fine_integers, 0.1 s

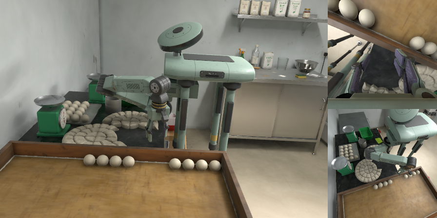R 229 378 143, 1 -12 -99, 91 41 -4, 64. Base. Camera 216 1521 717, -1 -93 -36, -100 -1 6
22940,37835,14317,16679,25715,-1535,6412,0,0,0

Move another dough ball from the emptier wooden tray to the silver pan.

18664,41094,13689,14159,27359,-1638,6414,0,-3,0
